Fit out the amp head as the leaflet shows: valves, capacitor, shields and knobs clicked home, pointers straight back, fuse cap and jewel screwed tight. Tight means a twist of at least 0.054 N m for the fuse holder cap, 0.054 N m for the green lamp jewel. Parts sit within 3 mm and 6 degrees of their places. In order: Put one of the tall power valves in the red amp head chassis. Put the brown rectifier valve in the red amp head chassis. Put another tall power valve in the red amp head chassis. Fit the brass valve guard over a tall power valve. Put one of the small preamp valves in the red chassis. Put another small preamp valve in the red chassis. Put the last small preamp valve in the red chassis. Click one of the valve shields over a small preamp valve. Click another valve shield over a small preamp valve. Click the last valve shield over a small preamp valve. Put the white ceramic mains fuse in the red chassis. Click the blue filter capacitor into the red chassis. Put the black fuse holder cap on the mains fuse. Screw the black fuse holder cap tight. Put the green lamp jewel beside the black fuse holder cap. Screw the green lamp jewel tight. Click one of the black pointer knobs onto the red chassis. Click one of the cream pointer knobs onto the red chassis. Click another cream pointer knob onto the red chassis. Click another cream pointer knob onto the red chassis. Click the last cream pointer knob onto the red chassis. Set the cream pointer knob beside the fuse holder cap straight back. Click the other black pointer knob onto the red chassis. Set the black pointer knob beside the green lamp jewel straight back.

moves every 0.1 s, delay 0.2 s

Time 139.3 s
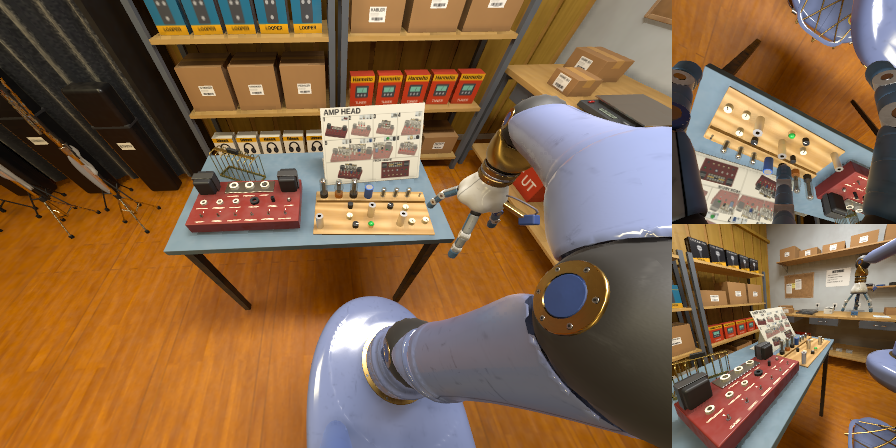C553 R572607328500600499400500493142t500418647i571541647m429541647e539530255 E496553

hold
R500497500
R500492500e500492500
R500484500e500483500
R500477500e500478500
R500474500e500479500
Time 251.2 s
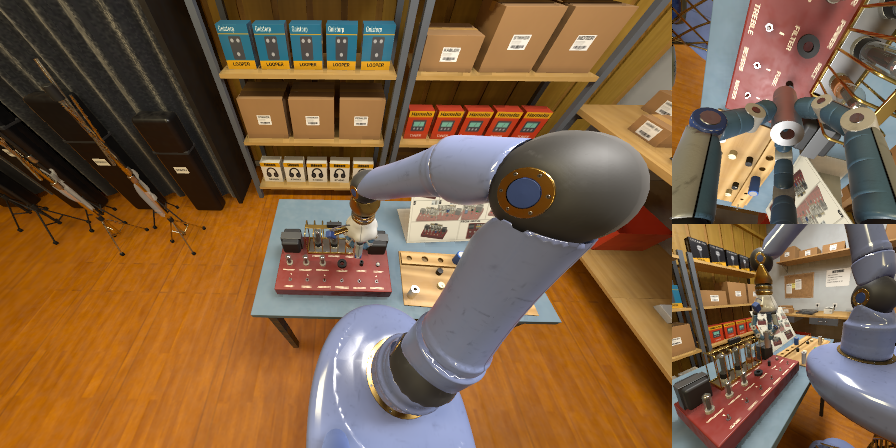C552 R514648341501600499514501599020t500484645i517509646m484509646e547534286 E500552

R442501506500498501500
R442501506500498501500
R441503506
R442505505500499501500i477491487m523492487
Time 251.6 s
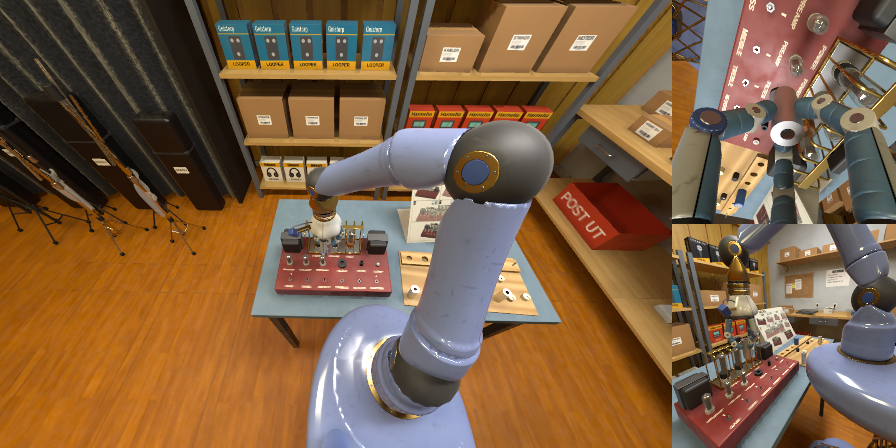C552 R489648344501600499512501599020t500484645i517509646m484509646e542539299 E500552

R445508505500498501500
R452511505e472522524
R466515504e479519519
R480517502
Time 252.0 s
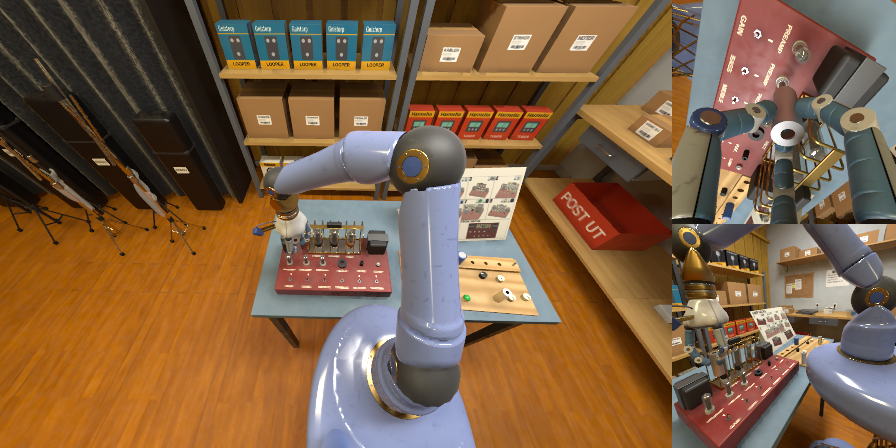C552 R466651346501600498509501600020t500484645i517510646m484509646e529548312 E500552

R492511501
R498504501t500511495i477492487m523493487
R500500500501500501500
hold
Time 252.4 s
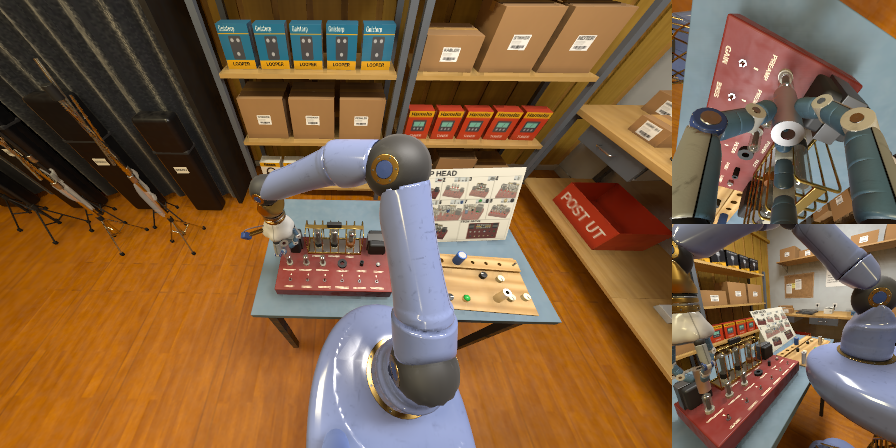C552 R458657347501600499509501600020t500484645i517510646m484509646e522554318 E500552

hold
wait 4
R500501500
R500503500501500500500
R500504499
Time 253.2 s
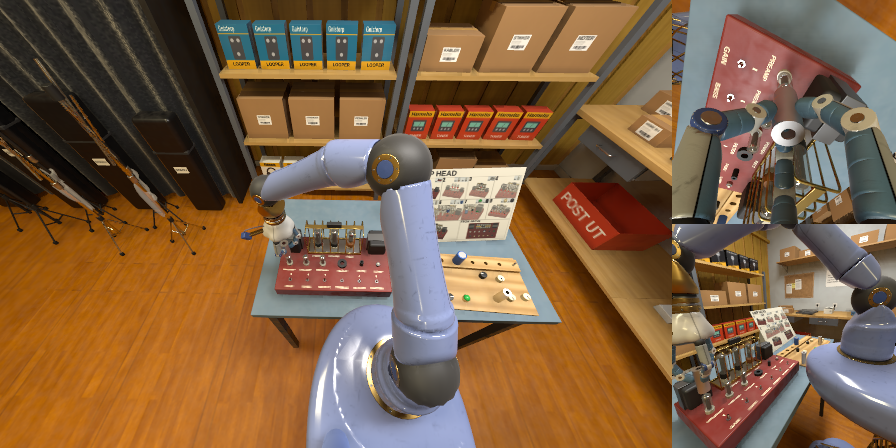C552 R458657347500600500509500600020t500485645i517510646m484510646e522554318 E500552

R500504499502500500500
R500504499
R500504499t500510496i476492487
R500505500
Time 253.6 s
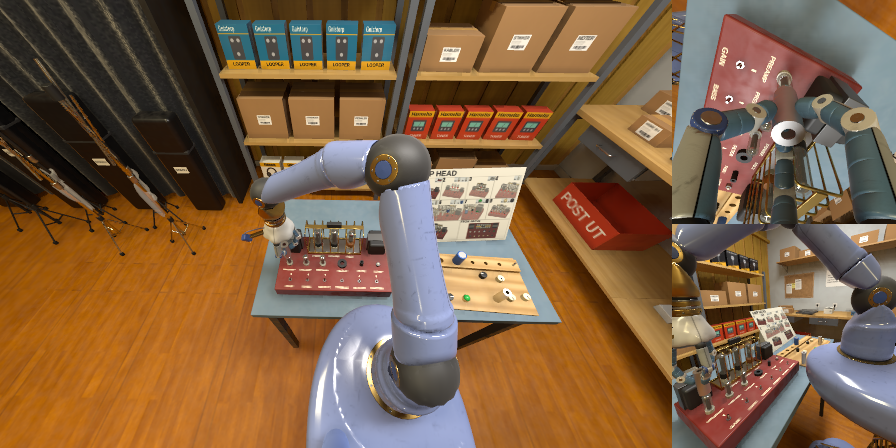C552 R458658347500600501509499600020t500485645i517510646m484510646e522554318 E500552

R500506500
R500506500
R500505500
R500505500
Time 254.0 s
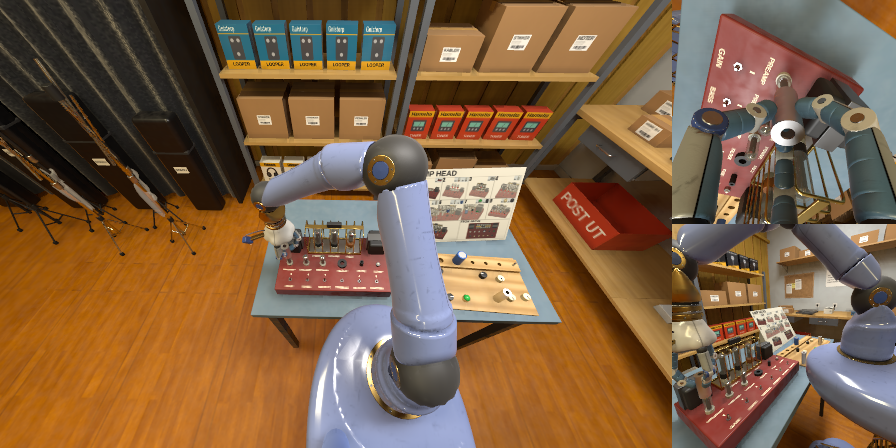C552 R458660347500600502509498600020t500484646i517510646m484510646e521554318 E500552

R500505500
R500506500
R500506500
R500505500
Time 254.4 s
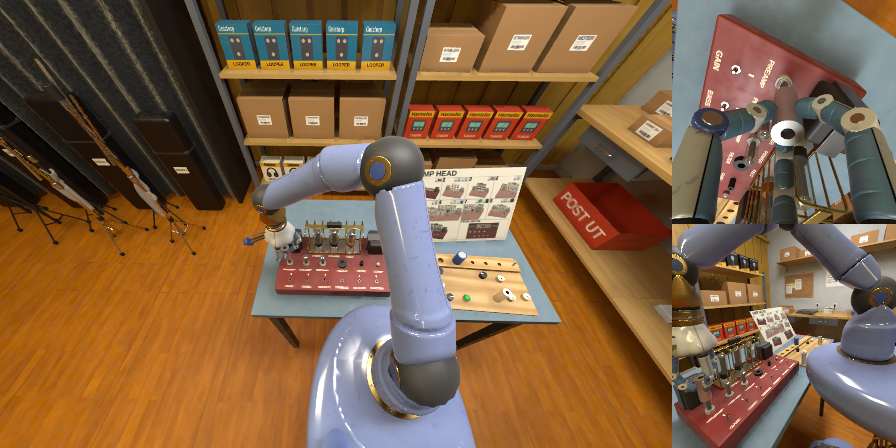C552 R458663347500600502509498600020t500484646i517510646m484510646e520555319 E500552

R500505500
R501505499
R501505499
R500505500
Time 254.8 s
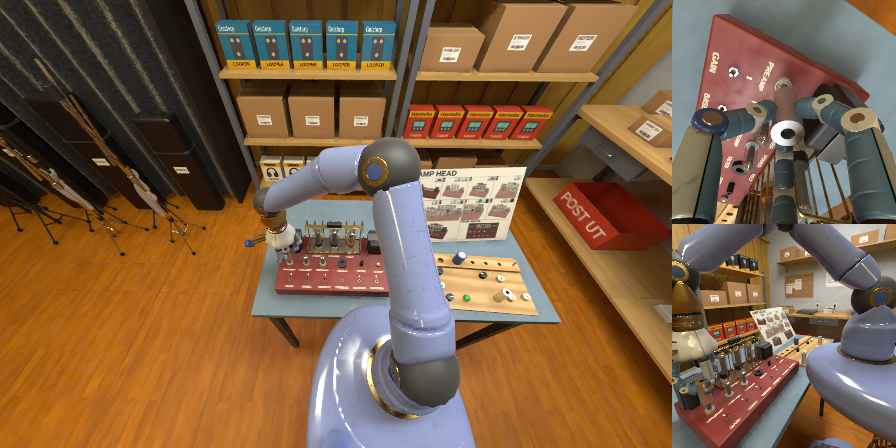C552 R458665347500600502509498600020t500484646i517510646m484510646e520556320 E500552

R500506501t500509495i475493486m524493487
R500506500
R500505500
R500505500
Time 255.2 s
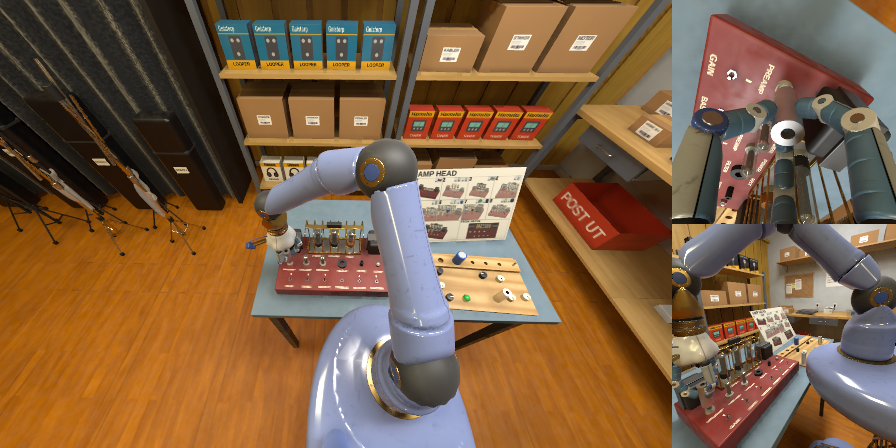C552 R458668347500600502509498600020t500484645i517510646m484510646e519557321 E500552

R500505500
R500505500
R500505500
R500505500t500508496
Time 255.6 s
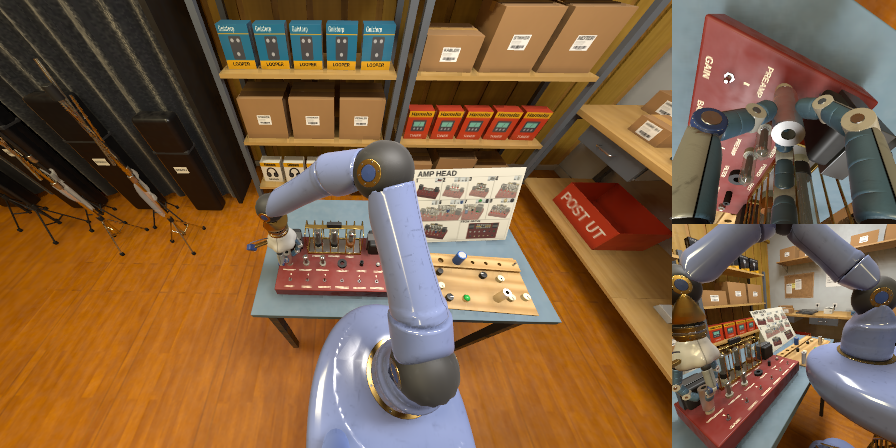C552 R458670347500600502509498600020t500485645i517510646m484510646e518558321 E500552

R500506500
R500508499
R500509499
R500500500500500500500t500506498m524493487
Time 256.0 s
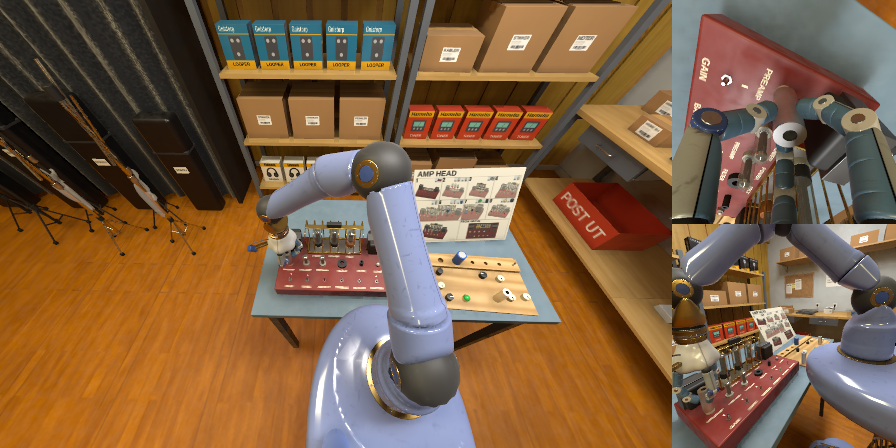C552 R458672347500600502509498600020t500485644i517511646m484510646e517559322 E500552

R500493501
hold
hold
hold
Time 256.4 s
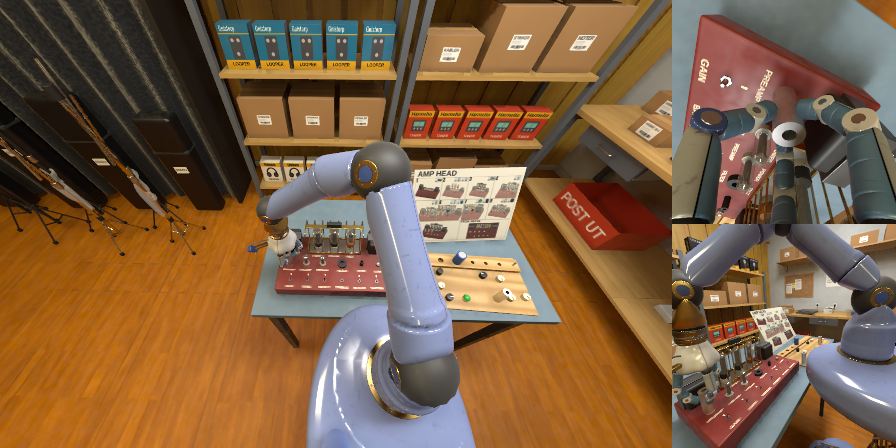C552 R458672347500600502509498600020t500485645i517511646m484510646e517559322 E500552

hold
hold
R500501500
R500502499
R500503500t500507497
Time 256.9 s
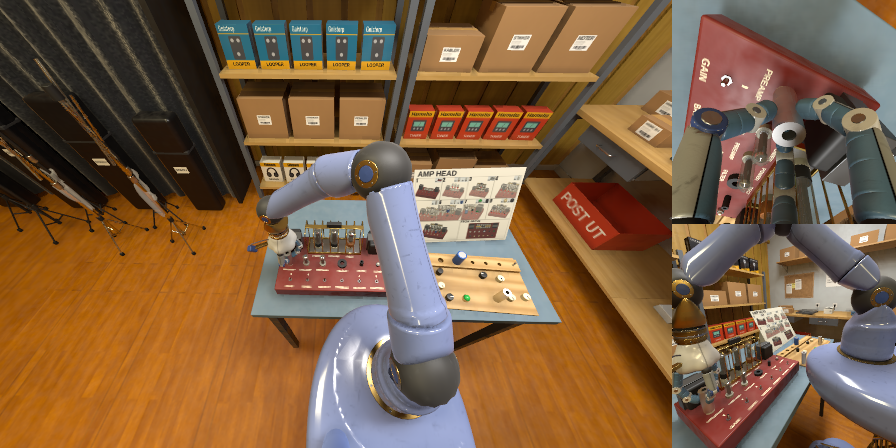C552 R458672347500600502509498600020t500485645i517511646m484510646e517559322 E500552

R500503500m525494486
R500502500
R500502500
R500503500
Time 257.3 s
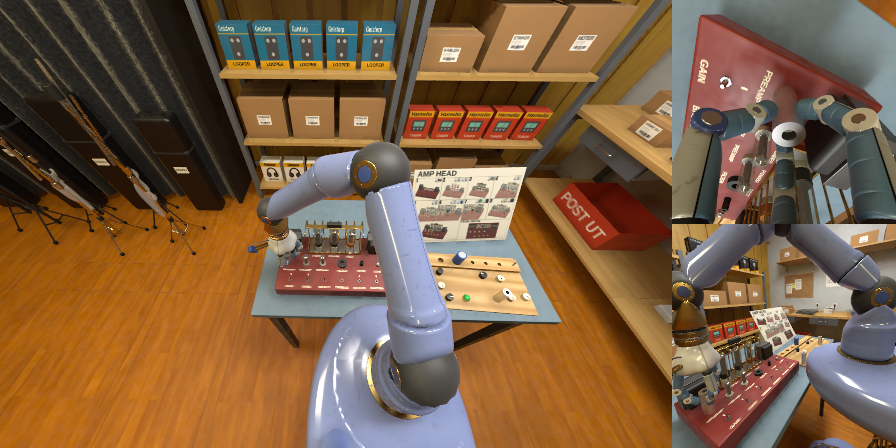C552 R458673347500600502509498600020t500485645i517511646m484510646e517559322 E500552

hold
R500503501
R500503501
hold
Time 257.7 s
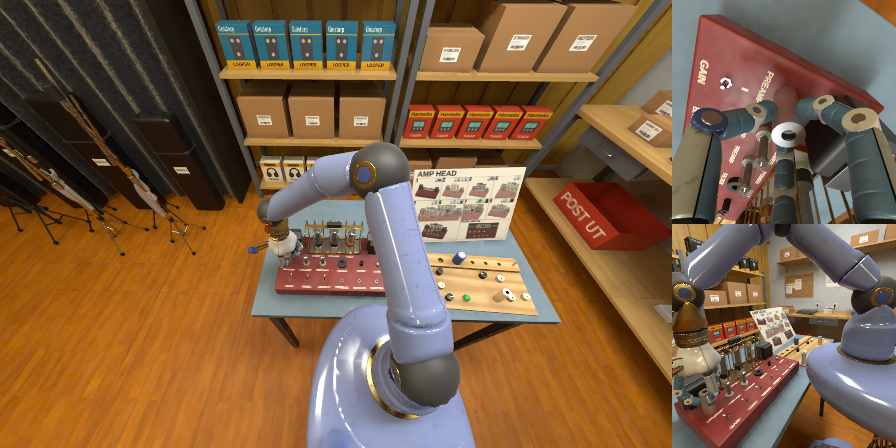C552 R458673347500600502509498600020t500484645i517511645m484510646e517560322 E500552

R500504500
R500505500501500500500
hold
R500506501
R501506500500500500500
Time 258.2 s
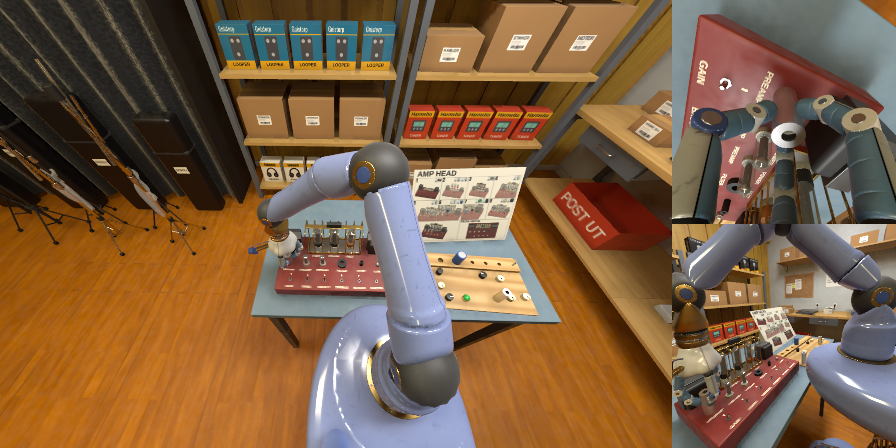C552 R458674347500600503509497600020t500485645i517511645m484510645e516559322 E500552

R501506500501500500500
R500500501500500500500
hold
hold
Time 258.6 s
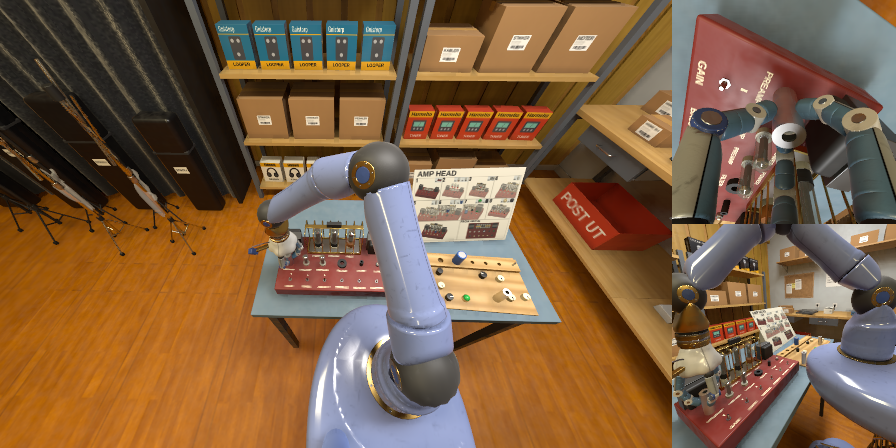C552 R458674347500600504509496599020t500485645i517511645m484510645e516559321 E500552

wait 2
R500499501
R500498501
hold
R500498500
hold
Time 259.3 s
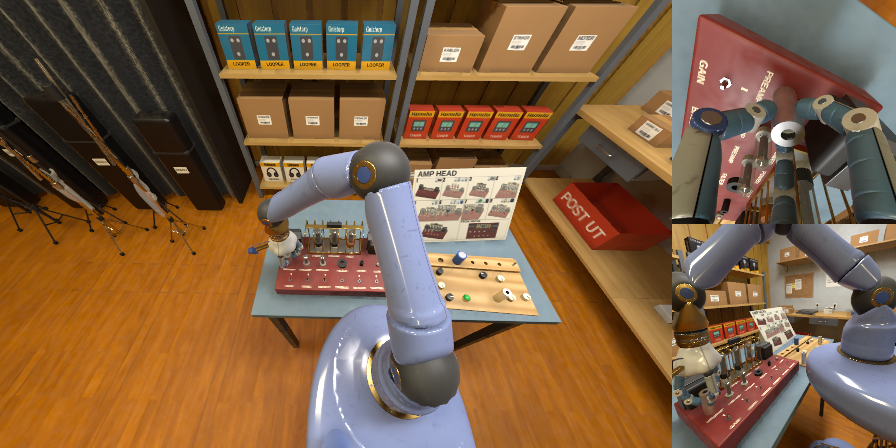C552 R458673347500600503509497600020t500484645i517510645m484510645e517559321 E500552

Ri475493487m524494487
Rt500505498i480495491m519495491
R500499501t500502499i493498497m507498497
Rt500499500i501500500m500501500
Rt500499500i501501500m499501500
R500498500t500499500i501501500
R500496500t500498500i501502500m499502500
R500492500t500493500i505503500m496503500
R500483500t500492500m494503500
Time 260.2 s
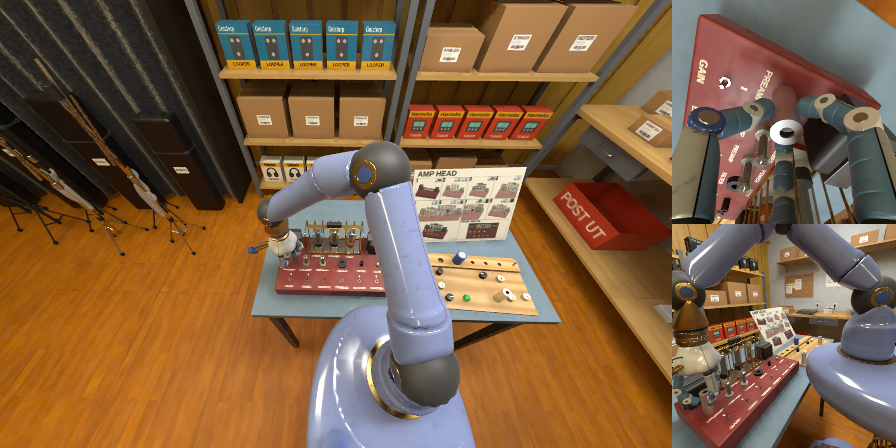C552 R458673347500600504509496600025t500481646i519511646m482511646e517558321 E500552

R502476499m496502500
R516474496
R530476493
R543481490
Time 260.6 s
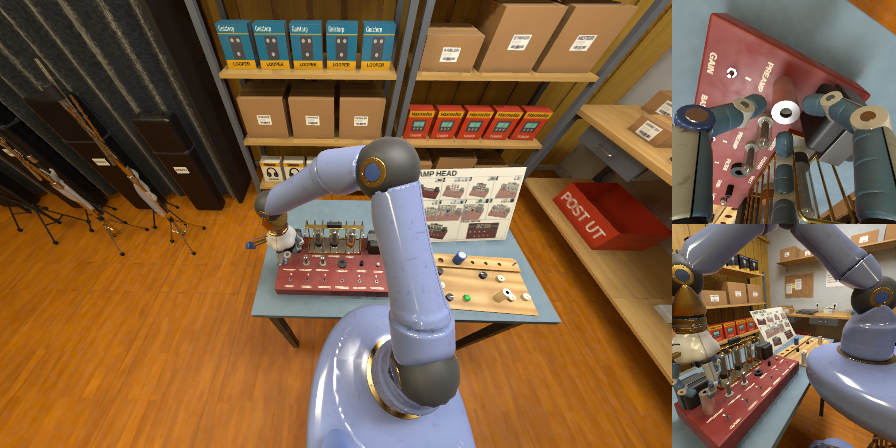C552 R459665347499600504509496600038t500473646i523514646m477514646e519555318 E500552

R549489488e532480479
R552495488498500499500e532482478
R553497488m499500501e527484476
R552498488
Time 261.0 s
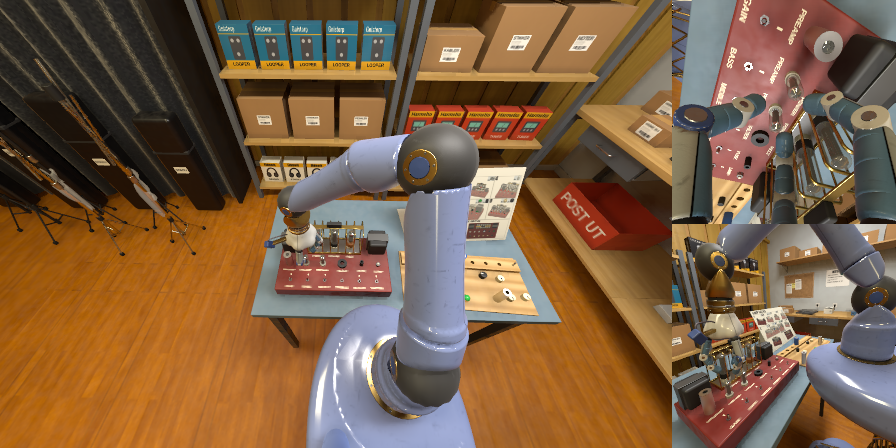C552 R477658342499600504509496599038t500473646i524514646m477514646e531545309 E500552

R553499487
R553500488
R553500488498500499500
R552500488
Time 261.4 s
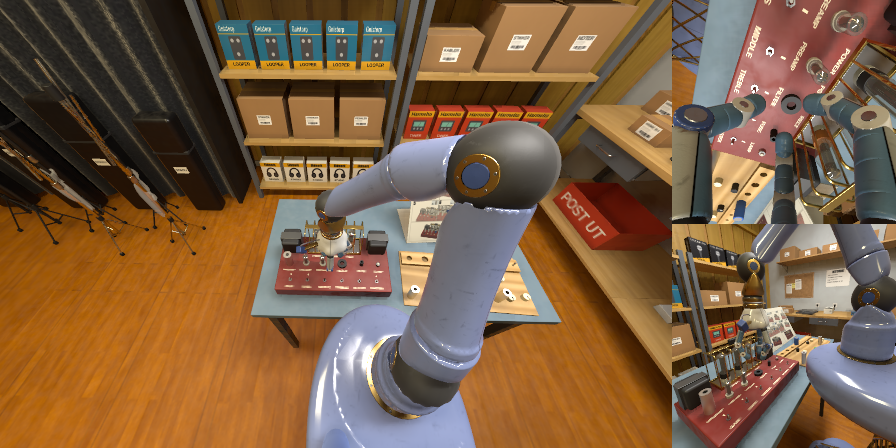C552 R499657337499600503509497600039t500473646i524514646m476514647e541538297 E500552

R552500488
R553500487499500499500e506493474
R553500487
R553501488
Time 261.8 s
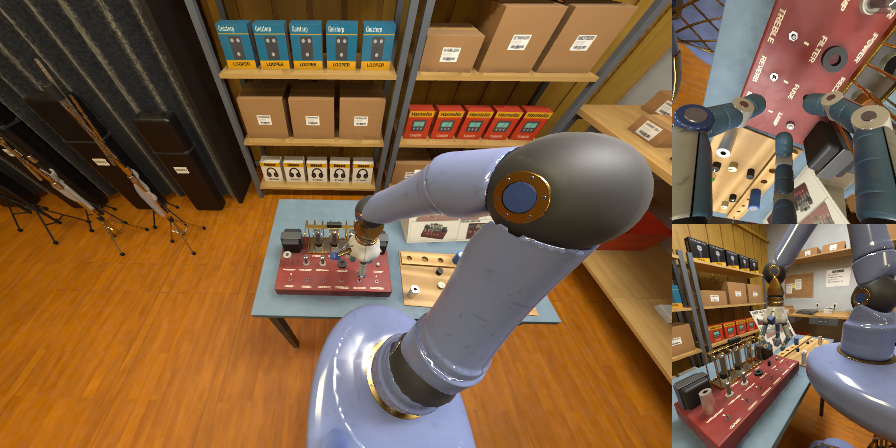C552 R522657332499600502509498600039t500473646i524514646m476514647e546534284 E500552

R552503488499500499500
R552505488
R551507488
R547511489499500498500
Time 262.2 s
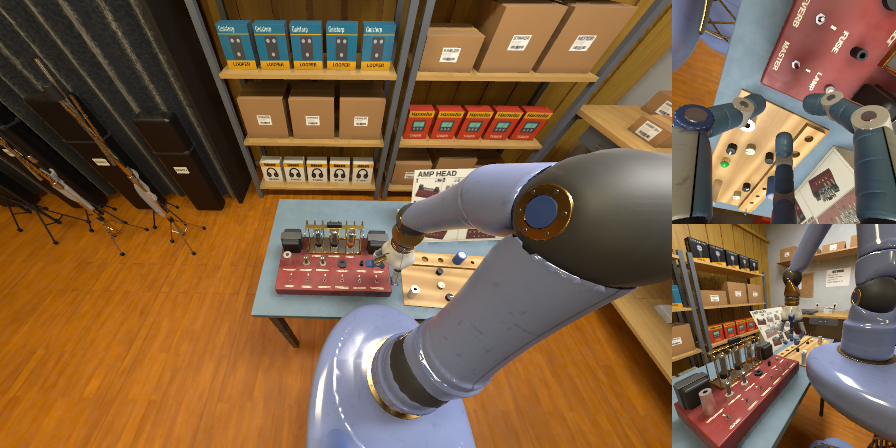C552 R544659326499600501509499600039t500473646i524514646m476514647e547532276 E500552

R541515490
R528518494
R517519496
R507512499
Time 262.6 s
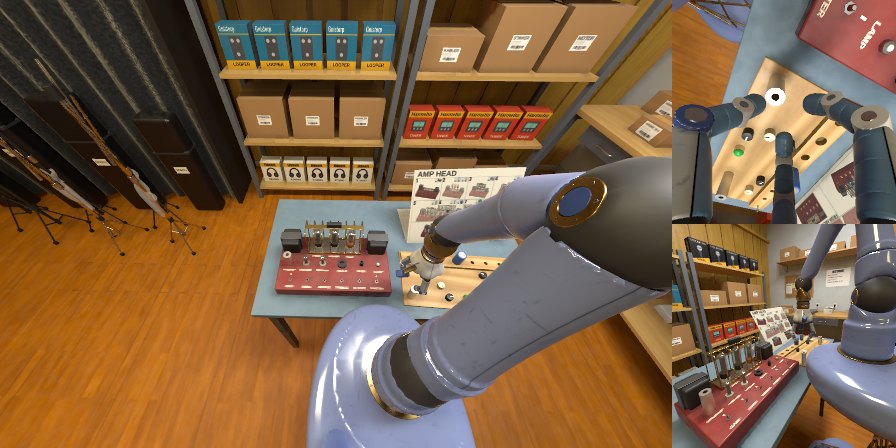C552 R562664322499600500509500600039t500473646i524514646m476514647e556533276 E500552

hold
hold
Re503501499
R500500500
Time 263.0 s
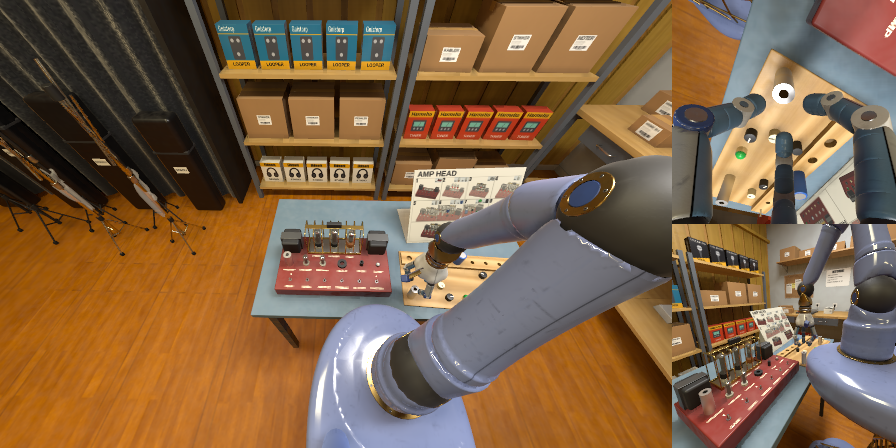C552 R565668321500600500509500600039t500473646i524514646m476514647e562536279 E500552

hold
R500502500
R500512500
R501523500
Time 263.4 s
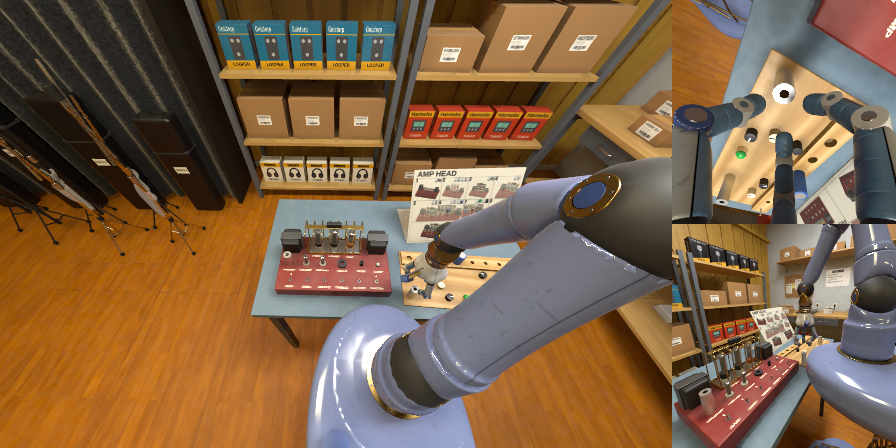C552 R565668321500600500509500600039t500473646i524514646m476514647e562536279 E500552

R501529500
R500531500500500500500
R499526500
R500518500500500500500
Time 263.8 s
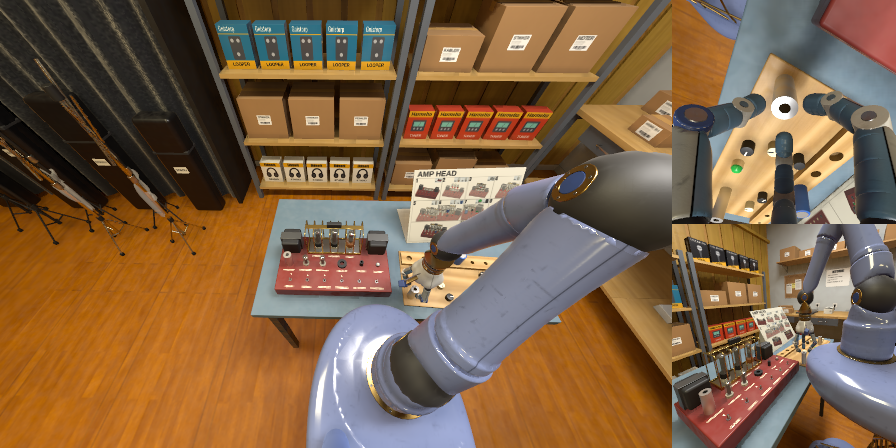C552 R565679321500600500509500600039t500473646i524514646m476514647e567540287 E500552

R500509499
R500503499
hold
hold
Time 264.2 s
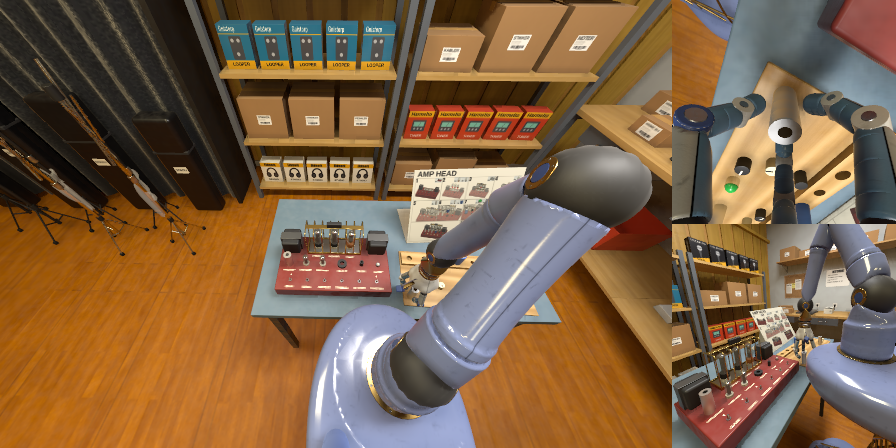C552 R565685321499600499509501600039t500473646i524514646m476514647e569545297 E500552

Rt500504501i497498501m505497500
hold
Rt500505500i496498500m505497499
Rt500506500i495497500m505497500
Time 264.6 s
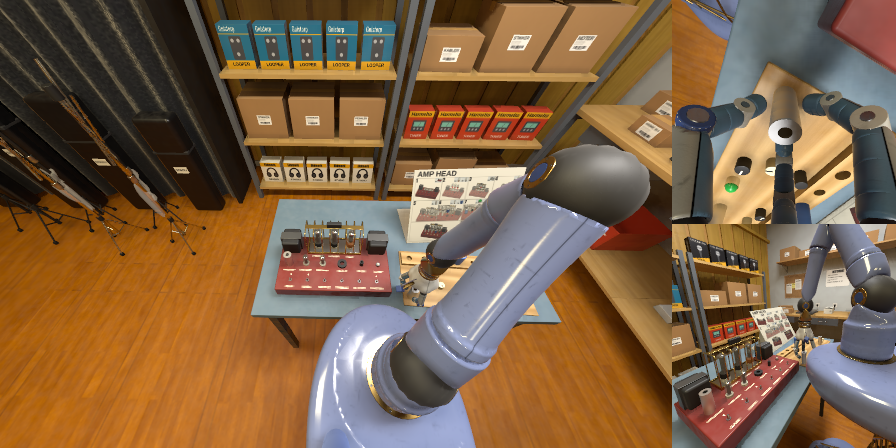C552 R565685321500600500509500600035t500475647i523513647m478513647e568545297 E500552

Rt500506500i495497500m505497500
Rt500505500i495497500m504497500
Rt500502499i498499499m502499499
Rt500508496i491494495m510494495
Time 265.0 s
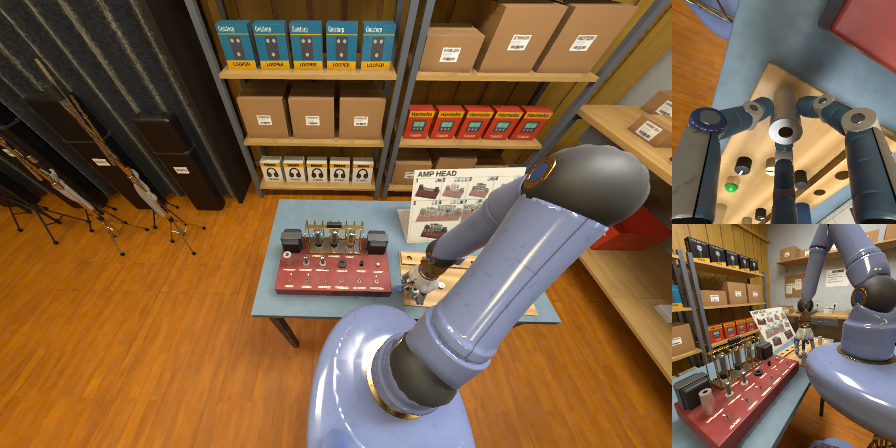C552 R565685321500600500509500600024t500481647i518511647m483510647e568545297 E500552

Rt500514493i483490490m518490490
Rt500518491i478487487m523487486
Rm522487486
Rm521488487
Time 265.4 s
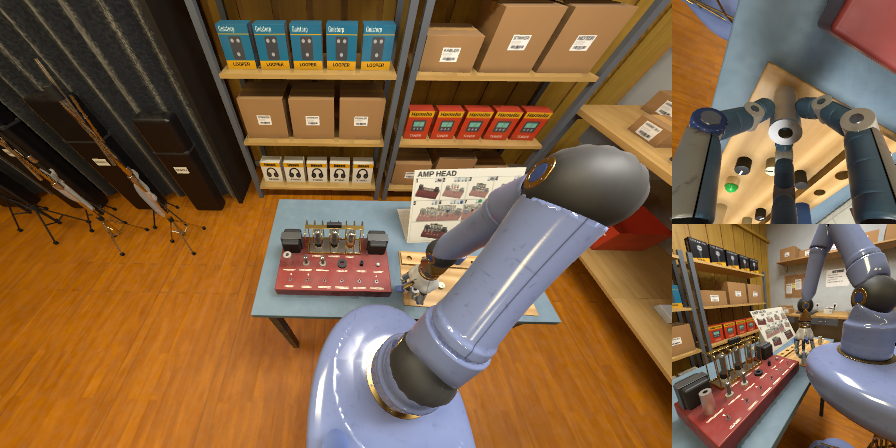C552 R565685321500600500509500600021t500482646i517510646m484509647e568545297 E500552

hold
hold
R500487500
R498472501
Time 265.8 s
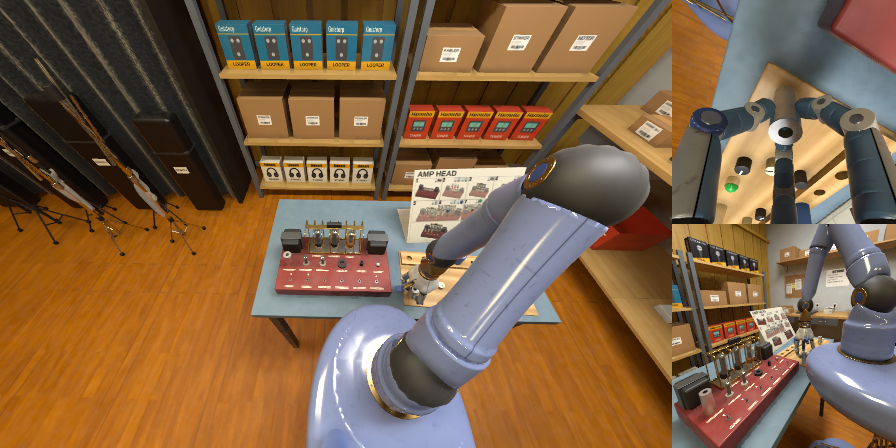C552 R565685321500600500509500600020t500482646i516510646m485509646e568545297 E500552

R494459501
R489452503
R480450506
R471454508
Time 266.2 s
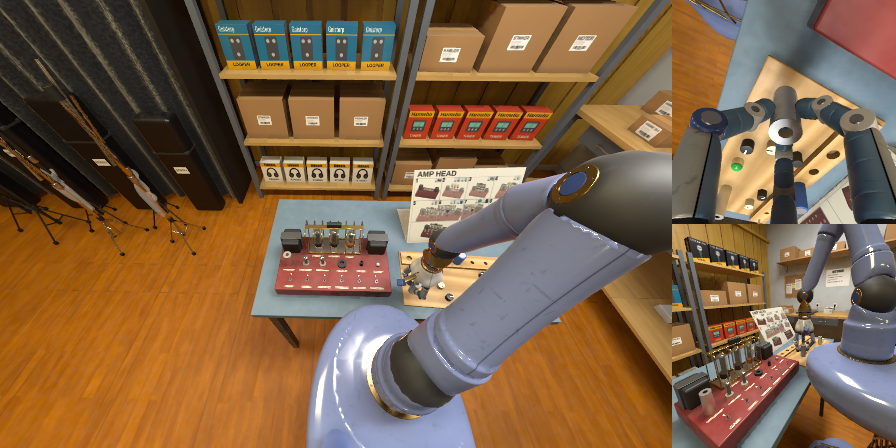C552 R564672322500600500509500600020t500483646i516510646m485509646e566539286 E500552

R460461511
R453470513
R449479514i480486487
R446486515
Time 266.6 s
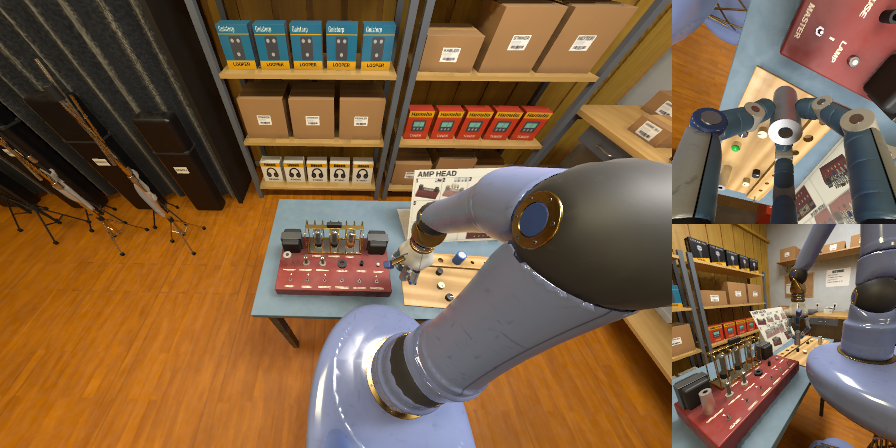C552 R550654325501600500509500600020t500483646i516510646m485509646e545531272 E500552

R444492516
R443496517e531505525
R444499516
R443500516
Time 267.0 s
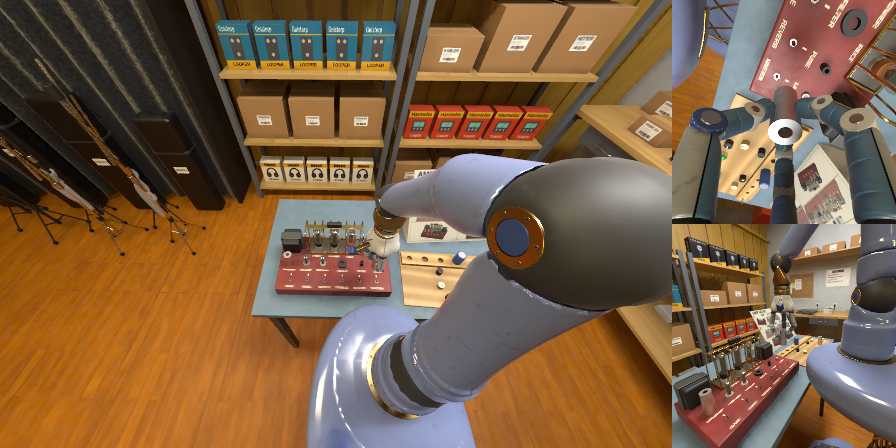C552 R528648332501600499509500600020t500482646i517510646m485509646e539531272 E500552

R442501516
R442502516
R444503516
R444505515
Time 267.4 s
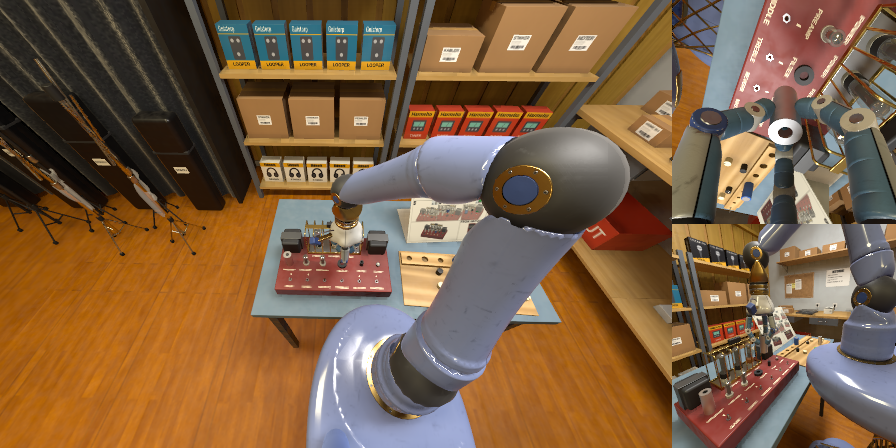C552 R504648338501600499509501600020t500482646i517510646m485509646e547535288 E500552

R447508515
R453511513e479521534
R466515509
R480517506501500502500
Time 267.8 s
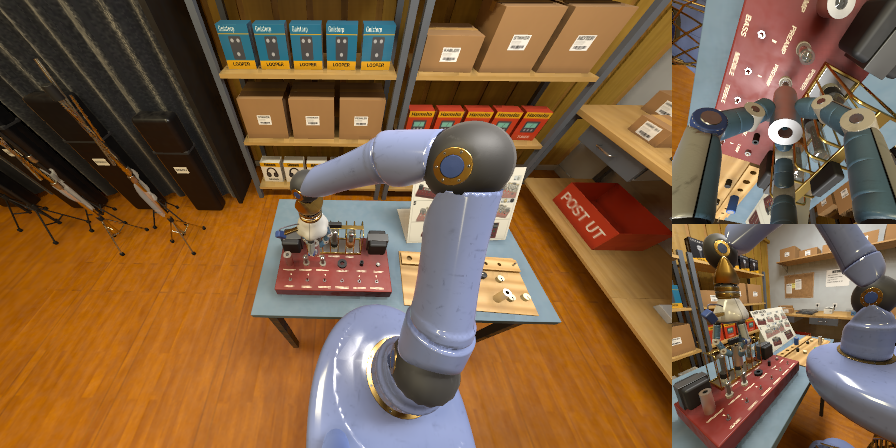C552 R481651345501600499509501600020t500482646i517510646m485509646e539543306 E500552

R491511502
hold
hold
hold
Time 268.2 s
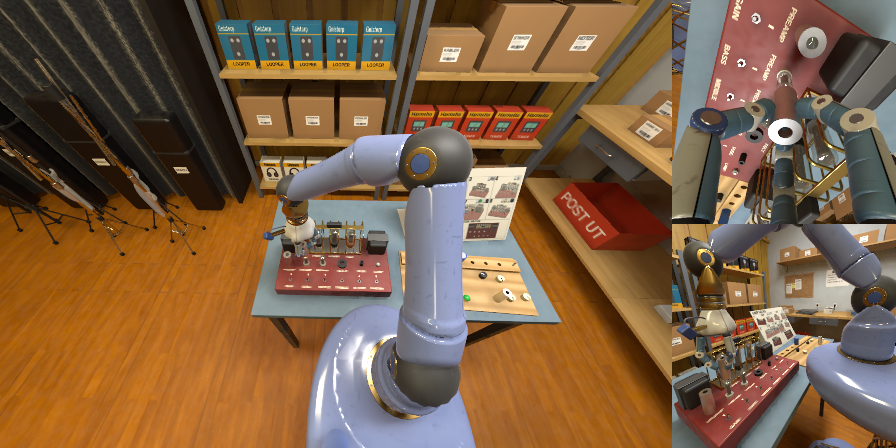C552 R473657347500600499509501600020t500482646i517510646m485509646e533549314 E500552

hold
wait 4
R500501500
R500502500
R500503500499500499500
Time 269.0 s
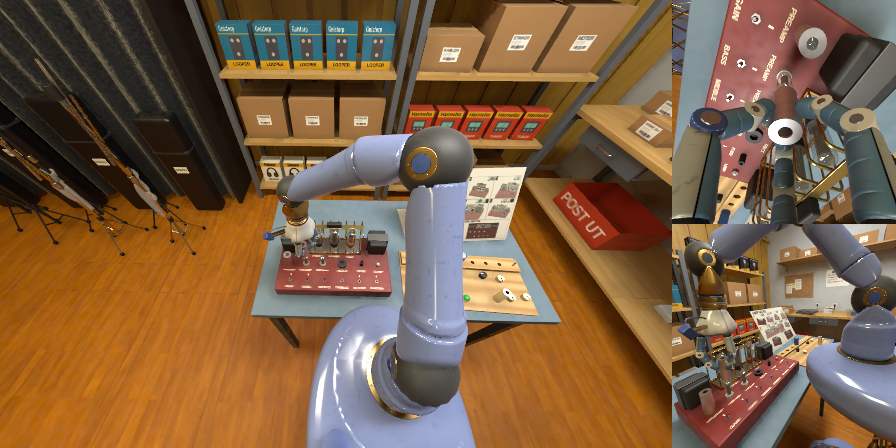C552 R473657347499600500509500600020t500482646i517510646m485509646e533549314 E500552

R500504500
R500504500499500500500
R500504500
R500505500
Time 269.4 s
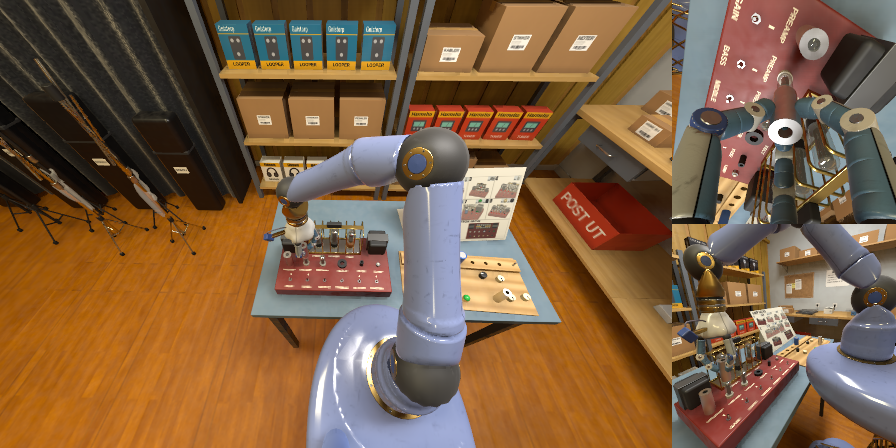C552 R473658347500600499509501600020t500482646i517510646m485509646e533550315 E500552

R500506500
R500506500
R500505499
R500505499
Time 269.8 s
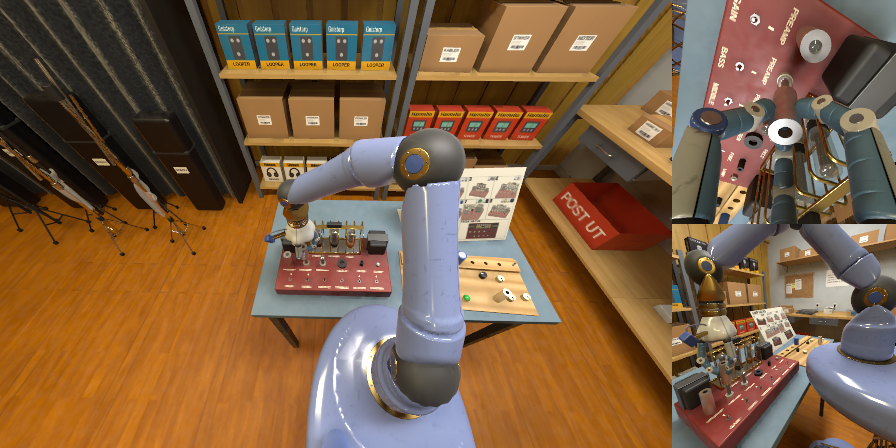C552 R473661347500600498509502600020t500482646i517510646m485509646e532551317 E500552

R500505500t500517491i480485487m520489488
R500505500
R500505500
R500506500
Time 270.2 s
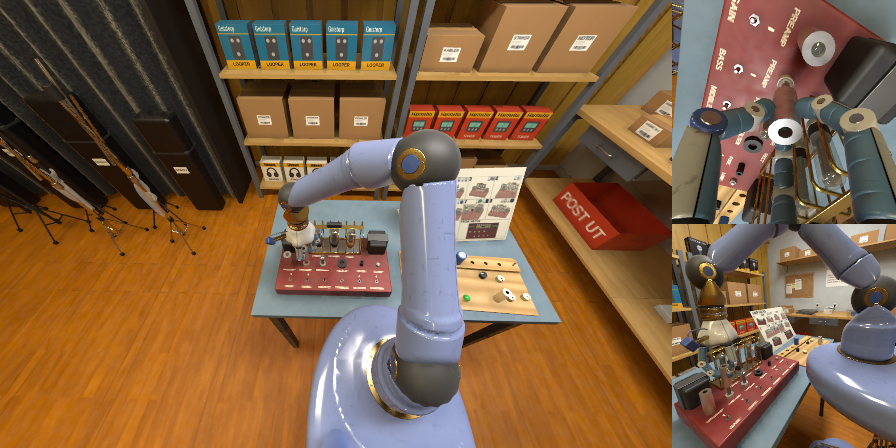C552 R473663347500600498509502600020t500482646i517510646m485509646e532552318 E500552

R501506501
R501505500
R500505500
R499505500
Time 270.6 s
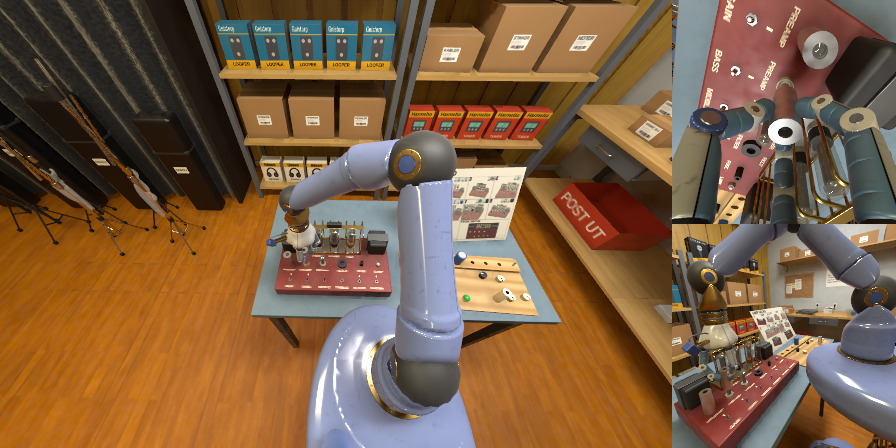C552 R473666347500600498509502600020t500482646i517510646m485509646e531553319 E500552

R500505500
R500505500
R500506500
R500506500
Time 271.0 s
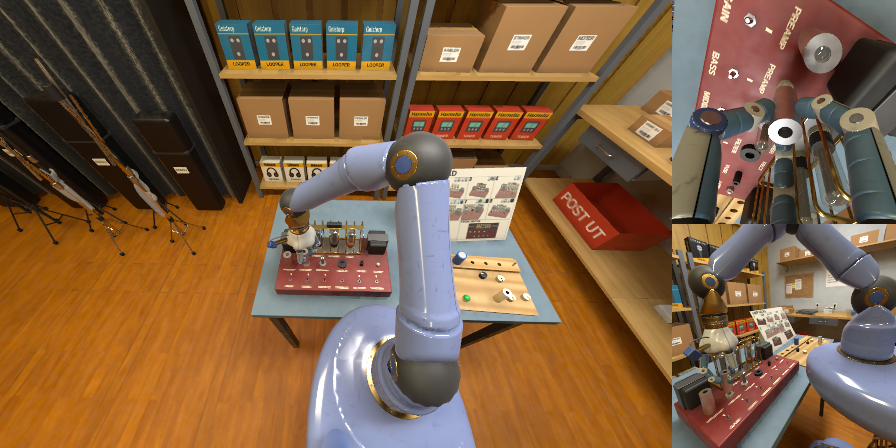C552 R473668347500600498509502600020t500482646i517510646m485509646e530554320 E500552

R501505500
R500505500
R500505500
R500505500
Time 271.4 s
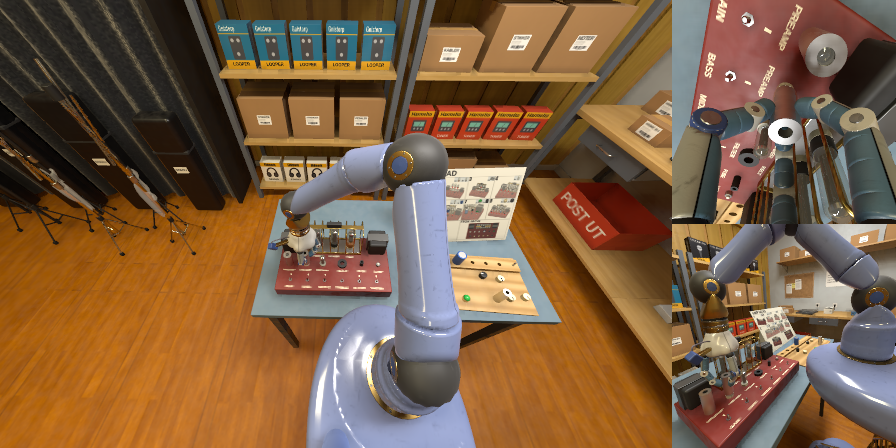C552 R473670347500600498509502600020t500482646i517510646m485509646e530555321 E500552

R500505500
R500505500
R500506500
R500506500
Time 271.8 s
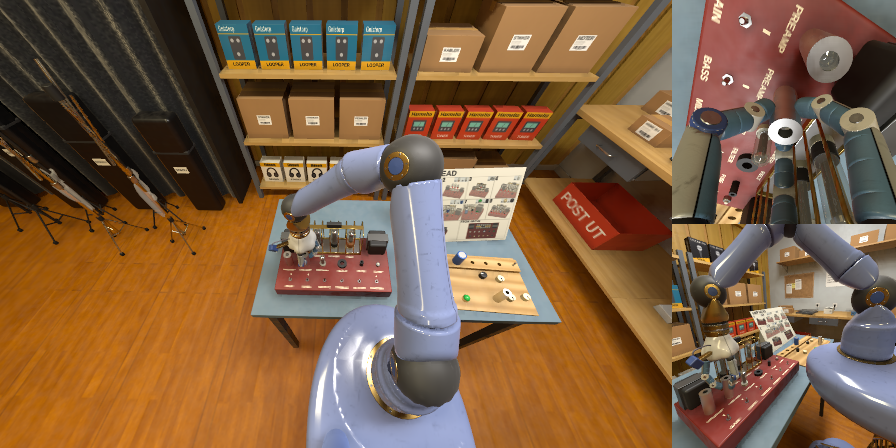C552 R473673347500600498509502600020t500482646i517510646m485509646e529556322 E500552

R500507500
R500508500
R500499500i479488488m520488488
hold
